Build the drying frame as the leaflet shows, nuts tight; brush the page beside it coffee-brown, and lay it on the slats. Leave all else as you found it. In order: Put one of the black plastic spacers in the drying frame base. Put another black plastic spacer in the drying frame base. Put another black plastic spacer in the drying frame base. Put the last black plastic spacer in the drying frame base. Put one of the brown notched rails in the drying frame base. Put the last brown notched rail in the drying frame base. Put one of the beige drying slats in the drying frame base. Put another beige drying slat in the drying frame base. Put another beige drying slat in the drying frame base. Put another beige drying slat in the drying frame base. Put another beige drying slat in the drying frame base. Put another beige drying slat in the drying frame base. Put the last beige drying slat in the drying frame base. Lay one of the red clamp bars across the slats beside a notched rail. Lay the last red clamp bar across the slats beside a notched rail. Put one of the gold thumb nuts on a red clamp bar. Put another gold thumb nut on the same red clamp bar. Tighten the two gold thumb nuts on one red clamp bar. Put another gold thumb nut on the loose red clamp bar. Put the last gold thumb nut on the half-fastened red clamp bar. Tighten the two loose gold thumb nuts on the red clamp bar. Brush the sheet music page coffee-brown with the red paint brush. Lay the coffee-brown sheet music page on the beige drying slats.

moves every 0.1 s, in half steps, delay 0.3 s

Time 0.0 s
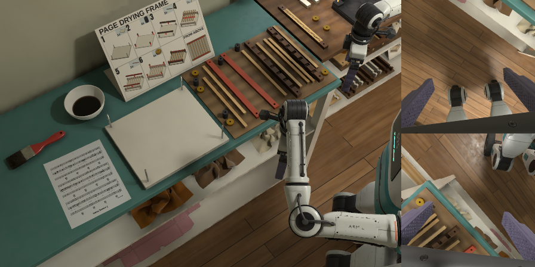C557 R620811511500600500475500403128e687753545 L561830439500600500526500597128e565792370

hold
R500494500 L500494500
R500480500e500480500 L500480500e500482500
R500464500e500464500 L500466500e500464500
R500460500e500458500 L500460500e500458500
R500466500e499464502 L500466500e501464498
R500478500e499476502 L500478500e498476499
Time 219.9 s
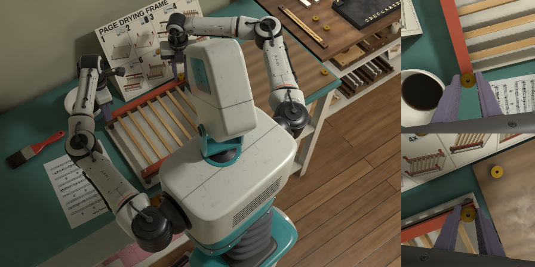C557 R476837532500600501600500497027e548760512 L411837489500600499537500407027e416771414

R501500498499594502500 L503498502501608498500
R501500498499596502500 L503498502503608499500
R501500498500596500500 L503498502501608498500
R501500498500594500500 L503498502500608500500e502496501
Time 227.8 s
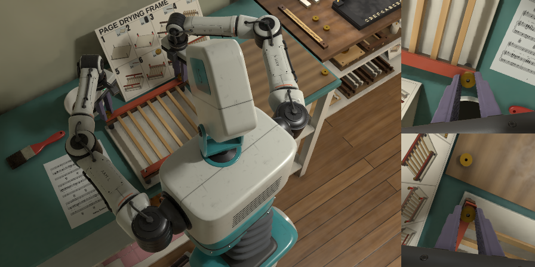C557 R476837532500600501568500426025e547759511 L411837490500600500441500419025e416771414

R501498498500524500500 L502498501500522500500
R501498498500504500500
R500500500
hold
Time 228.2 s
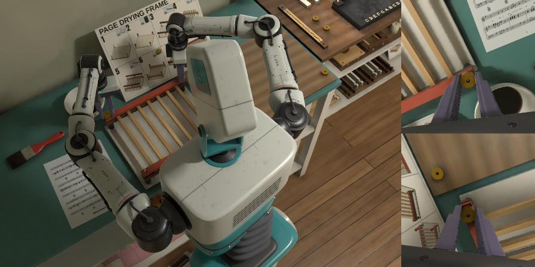C557 R476837532500600501506501400025e547758511 L411837490500600500403500476025e416771414

R499500502500492500500 L499500497500492500500
R500500500500454500500 L499500497500454500500
R500500500500412500500 L498500499500414500500e501494503
R500500500500394500500 L500502500500394500500
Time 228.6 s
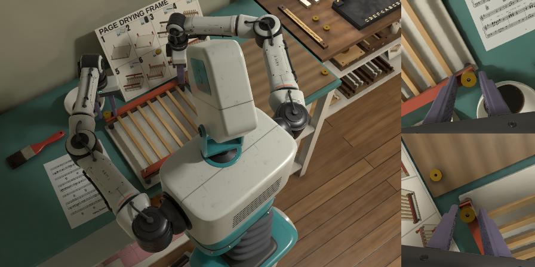C557 R476837532500600501504501400038e547758511 L412836490500600500403500477040e416771415

R500500500500392500500 L500500500500390500500
R500500500501390498500 L500500500501390498500
R499500502501390498500e498498499 L500500500500390500500
R500500500500390500500 L500500500500390500500
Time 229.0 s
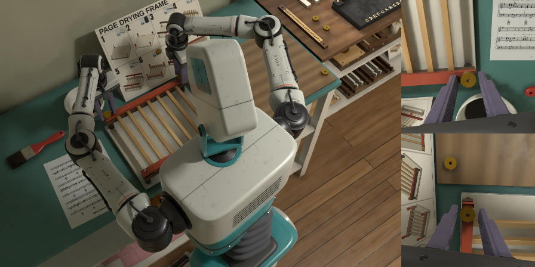C557 R476837532500600500555500416038e548759511 L411836490499600500428500430038e416770414

R500500500500390500500 L502500501500392500500e502498501
R500500500500390500500 L500500500500392500500
R498500499500390500500 L500500500500390500500
R500500500500392500500 L500500500500390500500
